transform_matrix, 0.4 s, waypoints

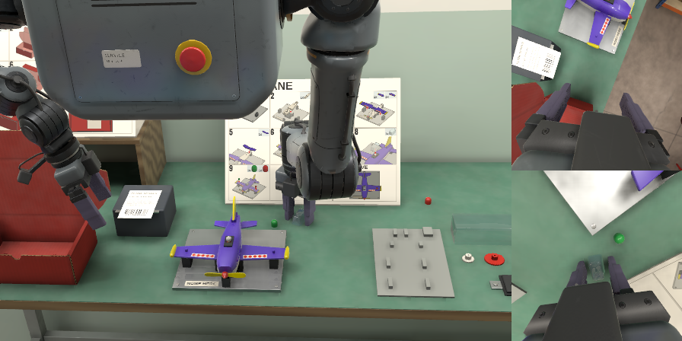R 430 -157 813, 0 0 -100, 43 90 0, 41. L 204 226 983, 6 -34 -94, -99 -17 0, 94. Base. Camera -936 -234 1737, 86 11 -50, 9 -99 -5
right matrix: -0.902 0.432 -0.001 0.430 0.432 0.902 0.003 -0.157 0.003 0.002 -1.000 0.813; gripper: 0.041
left matrix: 0.161 -0.985 0.060 0.204 -0.925 -0.172 -0.338 0.226 0.344 -0.001 -0.939 0.983; gripper: 0.094
base: 0.000 0.000 0.000

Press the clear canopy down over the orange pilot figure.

right matrix: -0.902 0.432 -0.002 0.430 0.432 0.902 0.003 -0.157 0.003 0.002 -1.000 0.813; gripper: 0.001
left matrix: 0.158 -0.986 0.058 0.204 -0.926 -0.169 -0.338 0.226 0.343 0.000 -0.939 0.983
